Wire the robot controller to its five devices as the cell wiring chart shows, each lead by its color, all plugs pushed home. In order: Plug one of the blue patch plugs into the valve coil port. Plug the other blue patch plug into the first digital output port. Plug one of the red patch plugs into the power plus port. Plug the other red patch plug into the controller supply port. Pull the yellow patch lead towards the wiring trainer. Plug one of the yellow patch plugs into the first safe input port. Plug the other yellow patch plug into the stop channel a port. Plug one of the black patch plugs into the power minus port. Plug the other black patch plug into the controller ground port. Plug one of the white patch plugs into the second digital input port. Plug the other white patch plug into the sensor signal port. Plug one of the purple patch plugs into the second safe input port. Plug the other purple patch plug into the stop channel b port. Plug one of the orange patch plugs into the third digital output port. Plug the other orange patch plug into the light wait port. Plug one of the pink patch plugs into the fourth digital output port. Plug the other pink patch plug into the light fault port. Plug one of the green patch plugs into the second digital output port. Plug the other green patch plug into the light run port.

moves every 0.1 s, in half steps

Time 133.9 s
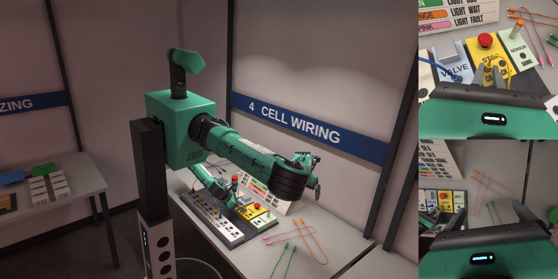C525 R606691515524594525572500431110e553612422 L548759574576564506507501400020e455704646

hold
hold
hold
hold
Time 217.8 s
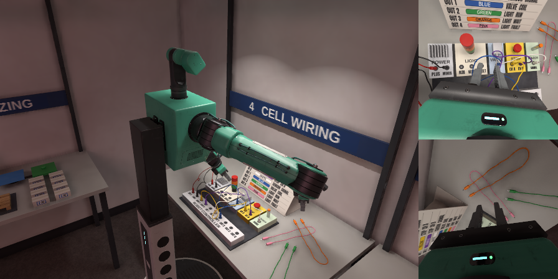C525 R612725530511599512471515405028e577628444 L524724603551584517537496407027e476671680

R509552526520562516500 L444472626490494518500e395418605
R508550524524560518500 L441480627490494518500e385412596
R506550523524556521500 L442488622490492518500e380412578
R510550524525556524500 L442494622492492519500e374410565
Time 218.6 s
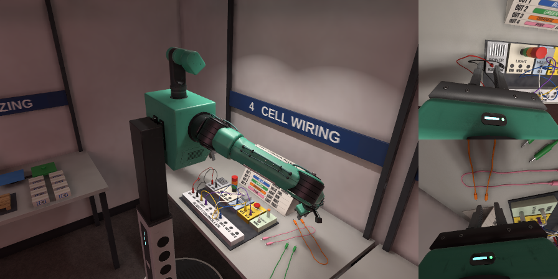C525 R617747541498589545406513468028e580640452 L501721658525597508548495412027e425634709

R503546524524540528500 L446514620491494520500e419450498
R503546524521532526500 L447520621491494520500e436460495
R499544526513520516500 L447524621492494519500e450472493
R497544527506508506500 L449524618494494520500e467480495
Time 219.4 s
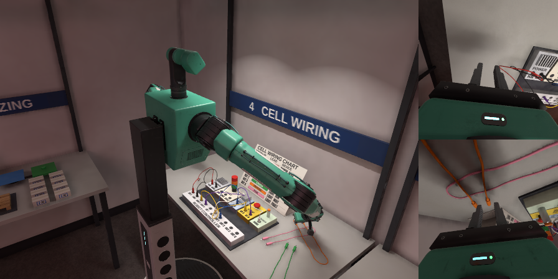C525 R618763549494582557401500489028e579656462 L483728703500600499555499417027e405623707

L491492520
L497496505
hold
L498500499
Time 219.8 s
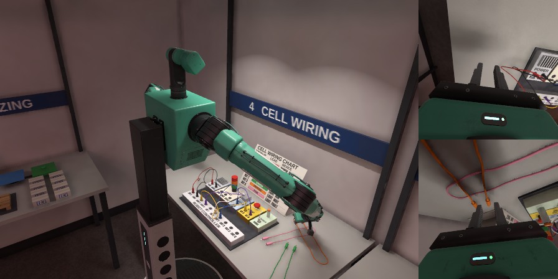C525 R618762549494582557401500489028e579656462 L482728705500600500555500417027e403623707

hold
hold
L498498496
R498496496
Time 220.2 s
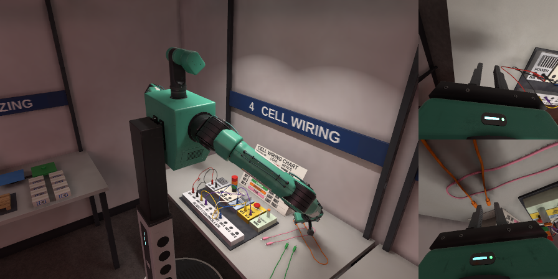C525 R618762549494582557401500489028e579656462 L482728704500600500555500417027e403623707

hold
hold
hold
R497504519
R497510537
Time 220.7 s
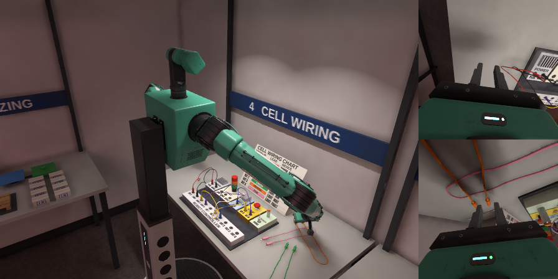C525 R618763550494582557401500489028e579657462 L482728704500600500555500417027e404623707

R495520540
R496530534502502501500
R497530519
R497522508500500500484
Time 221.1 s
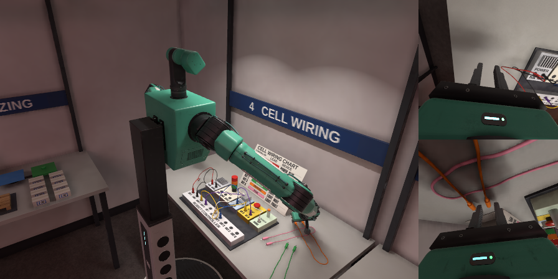C525 R617768557494582557401500489028e579662469 L482728704500600500555500417027e404623707

R499512502
hold
hold
hold
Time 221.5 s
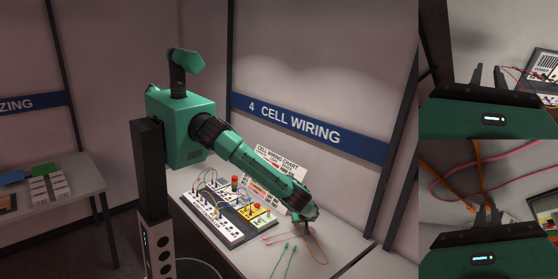C525 R617770558493582557401500489013e579663470 L482728704500600500555500417027e403623707

R498500499
R498502499
R498506499
R498510499500500500494
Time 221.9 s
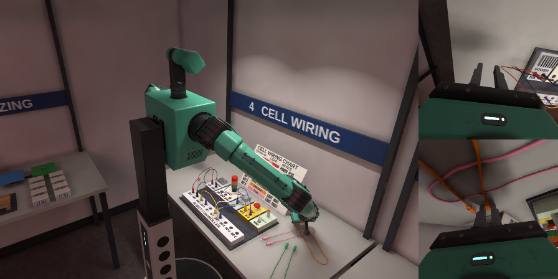C525 R617771558494582557401500489013e579664471 L482728704500600500555500417027e404623707

R498506499500500500494
R498504499500500500488
hold
hold
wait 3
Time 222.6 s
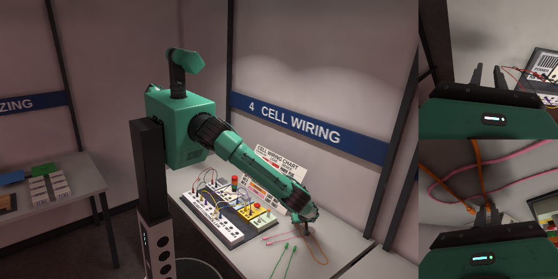C525 R617771558493582557401500489012e578665471 L482728704500600500555500417027e404623707

R496480495
R491454492
R481426482501498498500
R462412467502494494500e508424438
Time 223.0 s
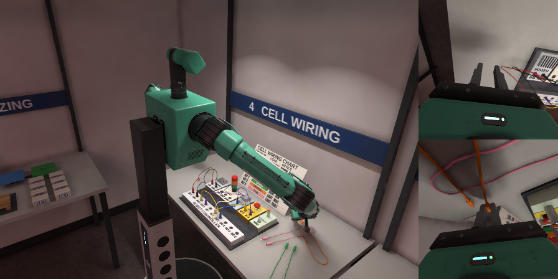C525 R615763556494582557401500489012e580657465 L483728704500600500555500417027e403623707

R444410450503480478500e493416418
R431414441506468463500e477420409
R429430447506464458500
R434446458504464459500
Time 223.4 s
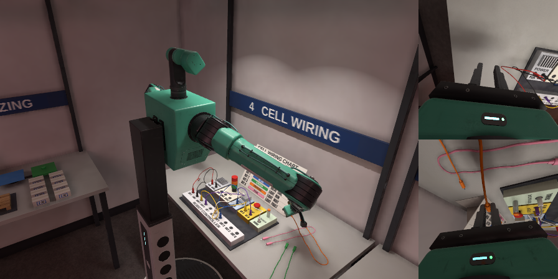C525 R602745545502581559408524470012e576640446 L482728704500600500555500417027e403623707

R442462471502470465500
R451472479501474469500
R457480485501478474500
R459484489501480474500
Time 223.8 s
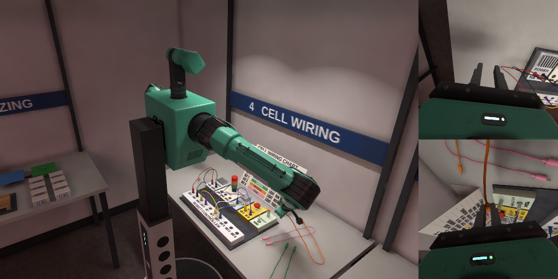C525 R591738540509579560424545453012e570634438 L482728704500600500555500417027e404623707

R456486490499478473500
R458486491499478473500
R457488493498478470500
R455490496497476469500
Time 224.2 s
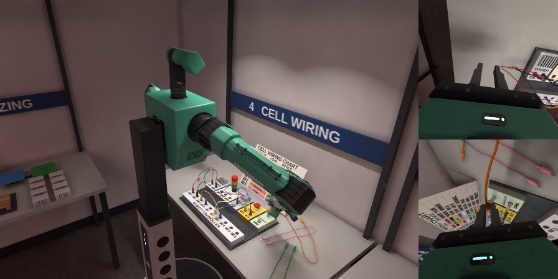C525 R582735539516577562444558441012e564635433 L482728704500600500555500417027e404623707

R450488495496474466500
R445486496495472461500
R435488500492466454500
R428490502491464448500
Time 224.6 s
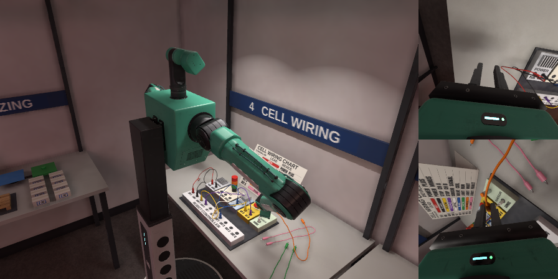C525 R570733538524574562477567429012e560636430 L482728704500600500555500417027e404623707

R421492500489462444500
R416494496486462442500e487532501
R414496495483462443500
R415496498480462441500
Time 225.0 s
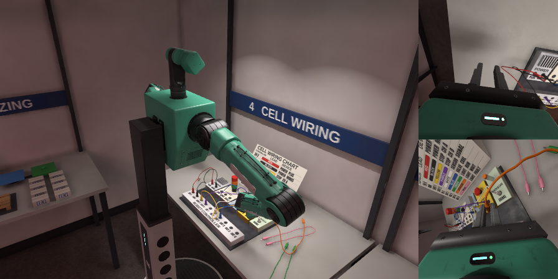C525 R552732538537568563527558423012e556643429 L482728704500600500555500417027e404623707

R413500497479464442500
R411504493476466443500
R415508491473468443500
R420518490474470446500
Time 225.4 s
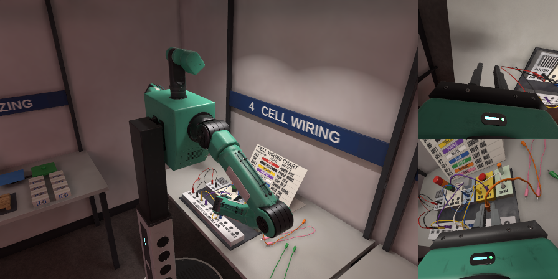C525 R534733537548561562565523427012e548657431 L482728704500600500555500417027e404623707

R429542488481478461500
R443564491490488476500
R466572494493494488500e474550524
R485566497
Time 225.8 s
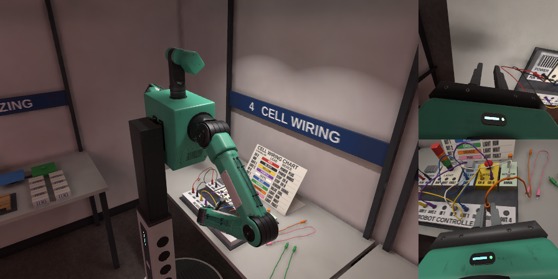C525 R521745536554557562575500434012e540670435 L482728704500600500555500417027e404623707

R500544500
R508524503
R512512508
R515510510
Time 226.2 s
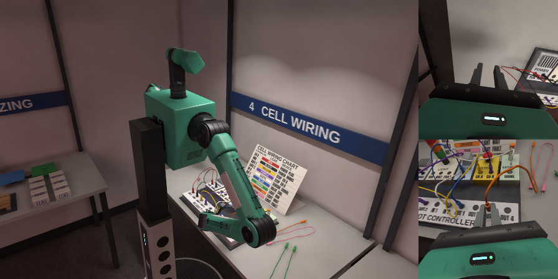C525 R523752537554557562575500434012e539673437 L482728704500600500555500417027e404623707

R515508510
R513506506
R508504503
R503502499
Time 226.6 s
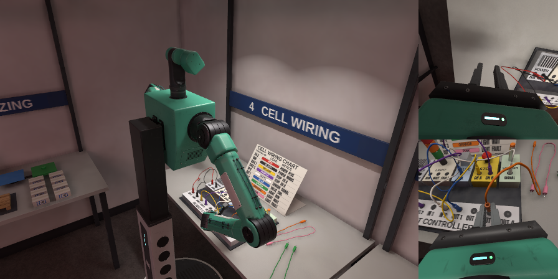C525 R525753539554557562575500434012e540674438 L482728704500600500555500417027e404623707

hold
hold
R498502499
R500508500
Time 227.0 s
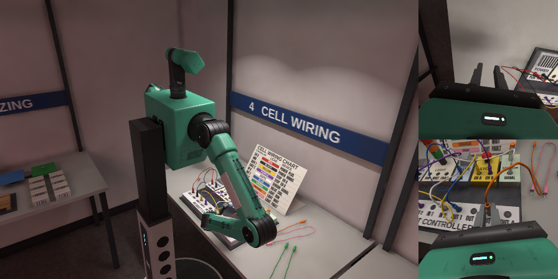C525 R526754539554557562575500434012e540674438 L482728704500600500555500417027e404623707

R500510500
R498510499
R497512498
R497510498
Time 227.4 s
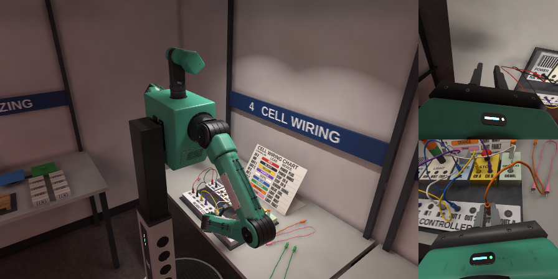C525 R526756539554557562575500434012e539676439 L482728704500600500555500417027e404623707

hold
R498504499
hold
hold
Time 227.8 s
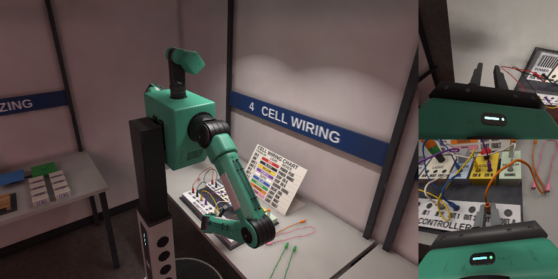C525 R526757539554557562575500434012e539676439 L482728704500600500555500417027e404623707

R498506499
R497510501
R497512501
R498514499
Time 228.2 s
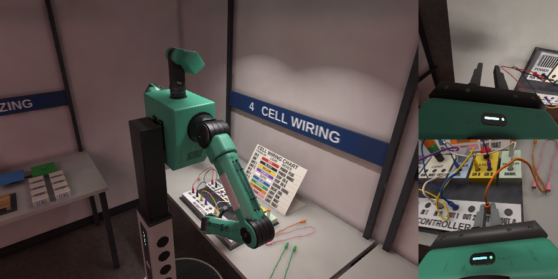C525 R526758539555557562575499434012e538677440 L482728704500600500555500417027e404623707

R498518499
R498518499
R498514499
R498514499498498503514
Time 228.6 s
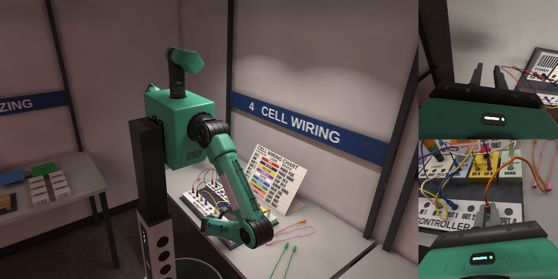C525 R526759539555556562575500434015e538677440 L482728704500600500555500417027e404623707

R498508499498498503508
R501494503
hold
R498496496
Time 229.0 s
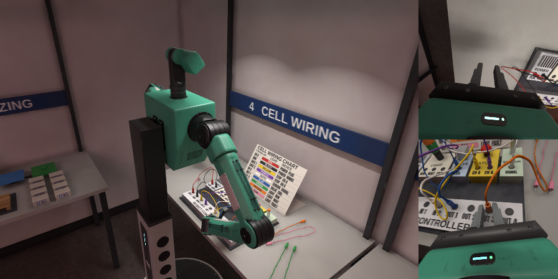C525 R526760539554557562576500435020e538677440 L482728704500600500555500417027e404623707

hold
hold
hold
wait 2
R488486485e505492496
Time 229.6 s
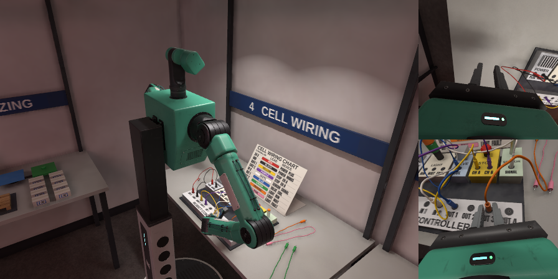C525 R525759539554557562576500435020e538677440 L482728704500600500555500417027e404623707

R476472472500500500507
R463452455
R456440439498500499500
R473444412492494490500
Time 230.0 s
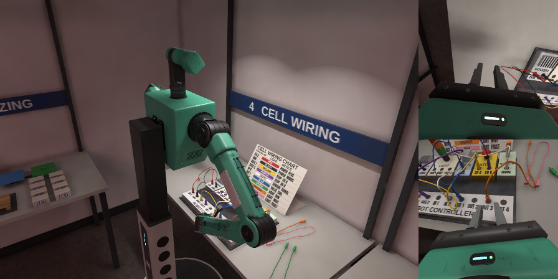C525 R518750530554558562576500435027e538670434 L482728704500600500555500417027e404623707

R499458391483486479500
R522470392472476467500
R537476406464470457500
R545480429461468454500
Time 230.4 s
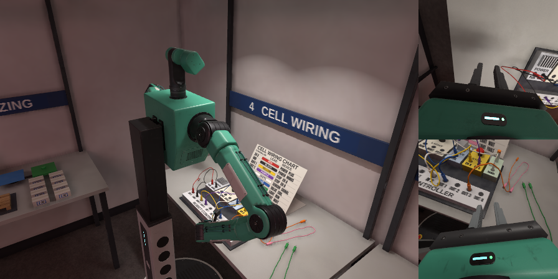C525 R523742506557557559582464455027e543653426 L482728704500600500555500417027e404623707

R550482451458468452500
R553480478456468454500e526466501
R558478496455470455500
R562478515456470458500
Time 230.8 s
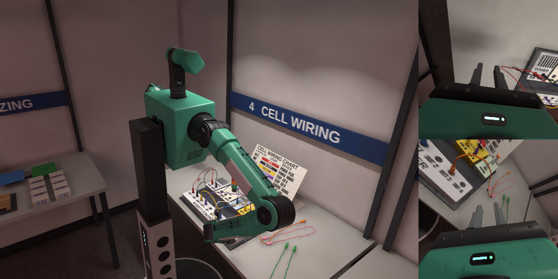C525 R535738502563556554570429493027e548644425 L482728704500600500555500417027e404623707

R564476534458470459500
R565478544458472462500
R565478551458472462500
R565482554460474466500
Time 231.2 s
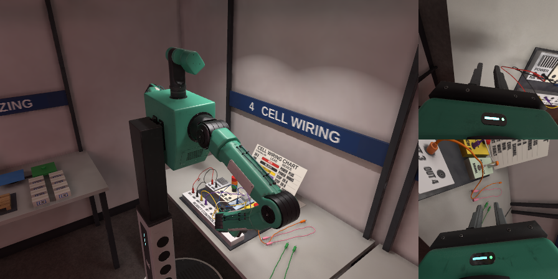C525 R550733512567555551545416531027e552642426 L482728704500600500555500417027e404623707

R567484557460474466500
R570490561459474468500
R570494564459476468500
R573498564458476469500e524534533
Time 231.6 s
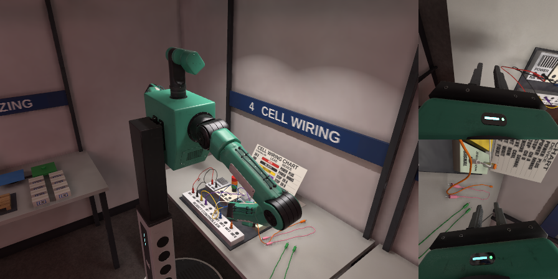C525 R566732526571553547517423562027e555647430 L482728704500600500555500417027e404623707

R577502564456474468500e529534539
R582510565455472467500
R587520564452474468500
R594532561451474469500
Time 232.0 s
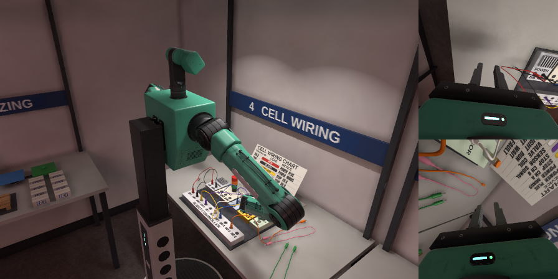C525 R585735540574552542486450585027e561655439 L482728704500600500555500417027e404623707

R598544559449472468500
R600554553451472469500e535538570
R598560544453476473500
R589562536461480479500
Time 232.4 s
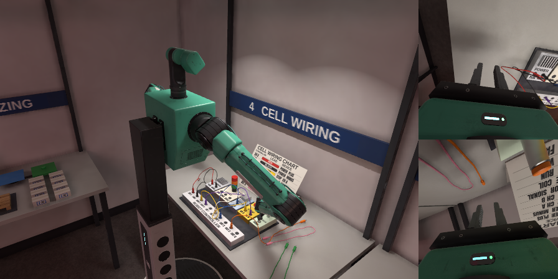C525 R605746551577550539464485592027e568664454 L482728704500600500555500417027e404623707

R573560528472486484500
R557554519485492490500
R542548514
R526536508
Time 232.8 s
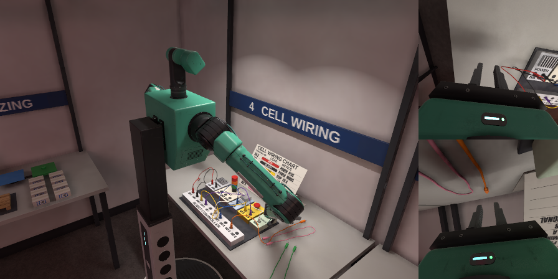C525 R619758556579549537457500590027e570671465 L482728704500600500555500417027e404623707

R514524505
R506512502
hold
hold
hold
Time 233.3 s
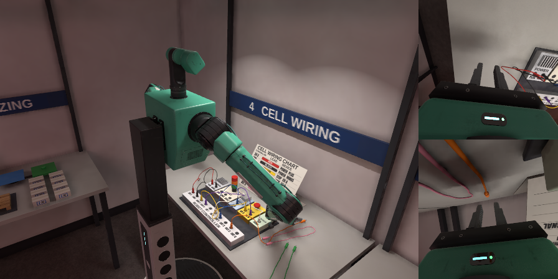C525 R621762557578550537457500590027e570673467 L482728704500600500555500417027e404623707

R516504506499500502500
R532512514
R537520517
R533526512500502500500
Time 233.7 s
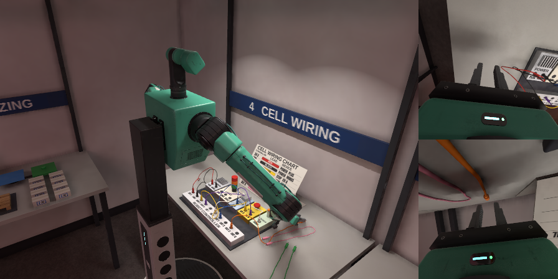C525 R627766560578550537457500590027e571674471 L482728704500600500555500417027e404623707

R519526508
R506524502
R499516497e502506516
R499510497500500500473
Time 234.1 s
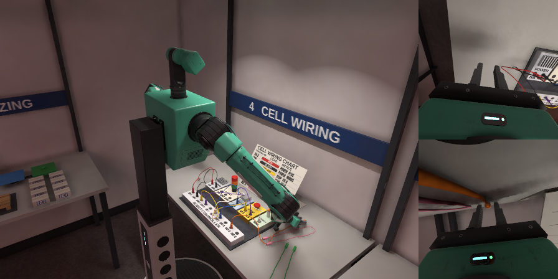C525 R629770561578550536458500591025e571677476 L482728704500600500555500417027e404623707

hold
hold
hold
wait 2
R492480497
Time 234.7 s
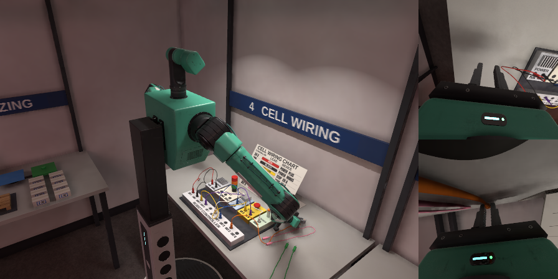C525 R629770561578550536458500591012e571677476 L482728704500600500555500417027e404623707

R485458497
R466436496
R444424494502500501500
R426418496508504506500
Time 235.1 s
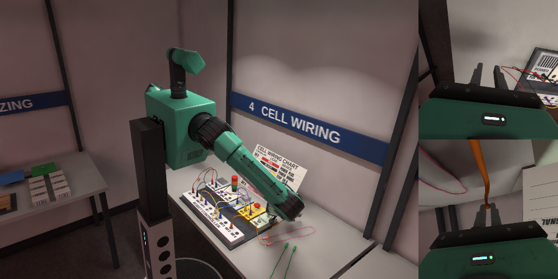C525 R620756560578551537458499591012e572671468 L482728704500600500555500417027e404623707

R412418498515508510500
R400420498520512516500
R395424499524514521500e492482466
R391432504528516523500e490492476
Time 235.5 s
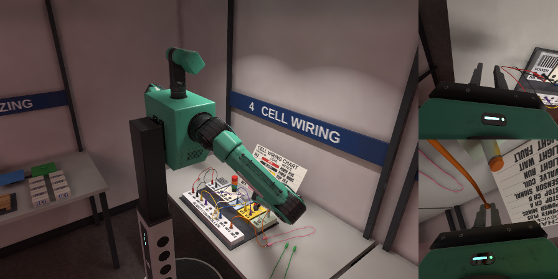C525 R598739560574555538468479592012e570666459 L482728704500600500555500417027e404623707

R390436510531520526500
R386442515533524530500
R386446522535526533500
R384448533536528536500
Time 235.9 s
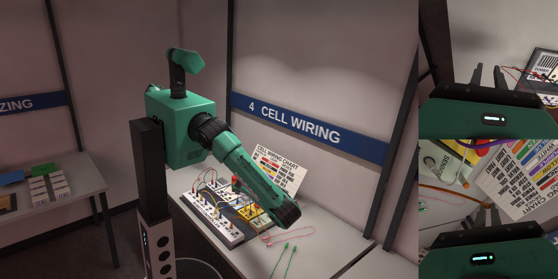C525 R574727565567562540493452587012e565670456 L482728704500600500555500417027e404623707

R383452542539532538500
R394460549540536541500e460570548
R404468556539538543500e456574557
R418476558536538543500e449574562
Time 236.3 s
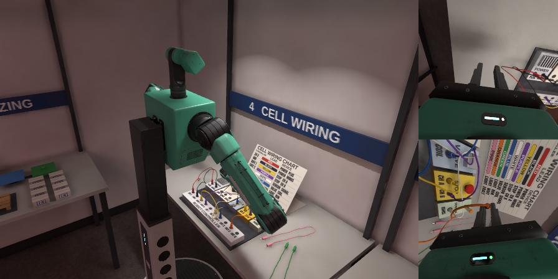C525 R551719577558570543533433566012e557685466 L482728704500600500555500417027e404623707

R425484558535540545500e440572561
R434490559535540545500e434568559
R442496557531542543500e429560558
R446504558529542543500
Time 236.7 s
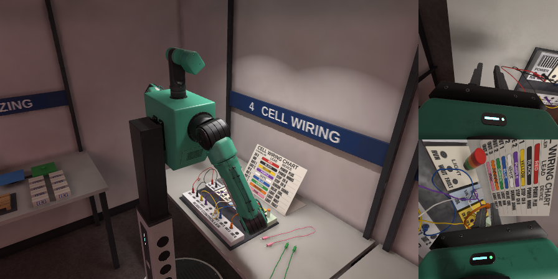C525 R539718588548576544567436537012e542700479 L482728704500600500555500417027e404623707

R450510560527544545500
R455516559526546547500
R461518554525546546500
R466524547520546545500
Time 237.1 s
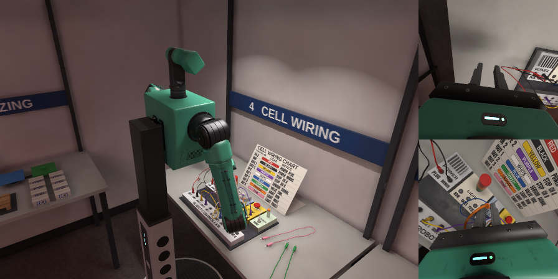C525 R528722603535582545593464493012e524709491 L482728705500600500555500417027e404623707

R468534544519548547500
R471548536519548544500
R475562526515544542500
R482580517508530527500
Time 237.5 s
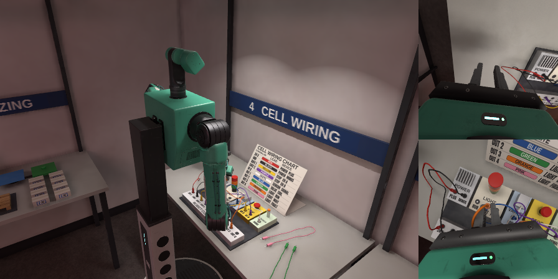C525 R523734611523586545591497459012e505712497 L482728705500600500555500417027e404623707

R490590508503512509500
R494584501
R498566499502500501500
R499548497
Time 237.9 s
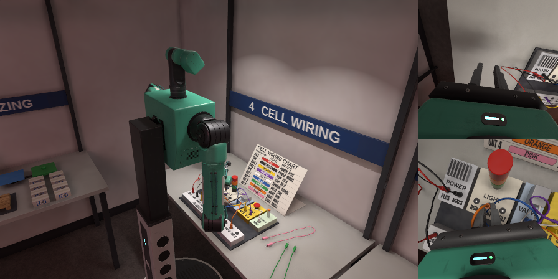C525 R522751612522586545590500456012e501712495 L482728704500600500555500417027e404623707

R499532497e508500498
R499516497
hold
hold
R498498499
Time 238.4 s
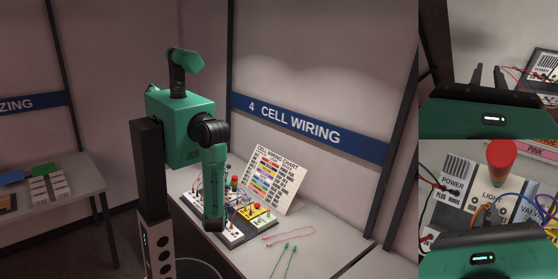C525 R522754612522586545590500456012e502712495 L482728705500600500555500417027e404623707

hold
hold
R500468500
R501436503
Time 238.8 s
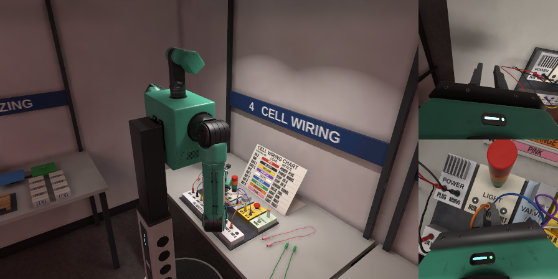C525 R522754612522586545590500456012e502712495 L482728705500600500555500417027e404623707

R498428506
R494436508
R485460522
R480492530
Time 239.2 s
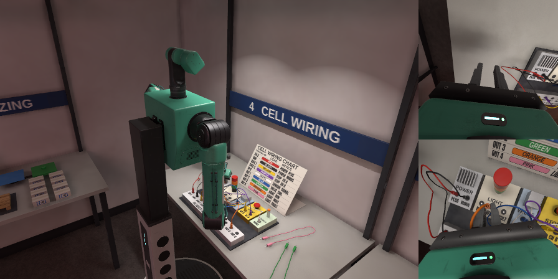C525 R520739616522586545590500456012e501713500 L482728704500600500555500417027e404623707

R485534522
R496564507
R502564494
R503548488
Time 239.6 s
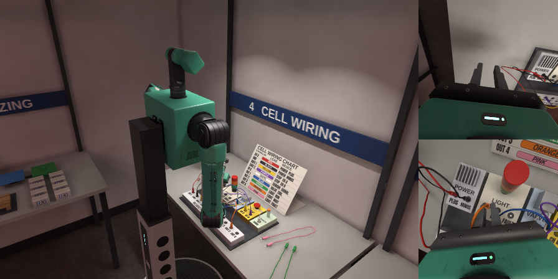C525 R519750619522586545590500456012e500713501 L482728705500600500555500417027e404623707

R508526481
R511510476
R511502476e515500481
R508500481
